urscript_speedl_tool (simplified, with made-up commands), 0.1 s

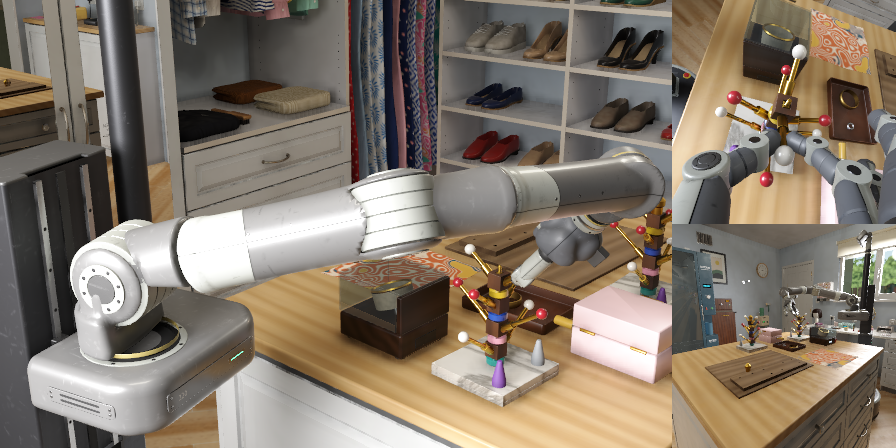R 307 606 1426, -37 73 57, 64 -24 73, 3, tips 0 -15 176, 30 95 176, 0 11 178, -30 95 176. Base. Camera 823, -1 34 94, 100 2 0

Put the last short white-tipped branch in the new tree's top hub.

speedl(in_tool([0.000, 0.000, 0.000, 0.00, 0.00, 0.00]), a=5)
rq_move(247)
set_thumb([0.000, -0.011, 0.000])
set_index([0.000, 0.000, 0.000])
set_middle([0.000, 0.031, 0.001])
set_ring([0.000, 0.000, 0.000])
set_base([0.000, 0.000, 0.00])
